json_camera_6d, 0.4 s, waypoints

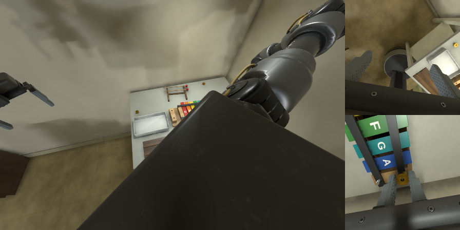R 471 -136 813, 0 54 84, -24 -82 53, 24. L -473 -5 380, 0 54 84, 66 -63 41, 110. Base. Head -49 57. Camera 690, 0 -54 -84
{"right": {"position": [0.471, -0.136, 0.813], "rotation": [-0.971, 0.202, -0.124, -0.237, -0.817, 0.525], "gripper": 0.024}, "left": {"position": [-0.473, -0.005, 0.380], "rotation": [-0.752, -0.555, 0.356, 0.659, -0.633, 0.406], "gripper": 0.110}, "base": [0.000, 0.000, 0.000], "head": [-0.851, 1.001]}

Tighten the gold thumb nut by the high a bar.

{"right": {"position": [0.471, -0.136, 0.813], "rotation": [-0.972, 0.199, -0.122, -0.233, -0.818, 0.525], "gripper": 0.039}, "left": {"position": [-0.473, -0.005, 0.380], "rotation": [-0.752, -0.555, 0.356, 0.659, -0.633, 0.406], "gripper": 0.110}, "base": [0.000, 0.000, 0.000], "head": [-0.849, 1.001]}
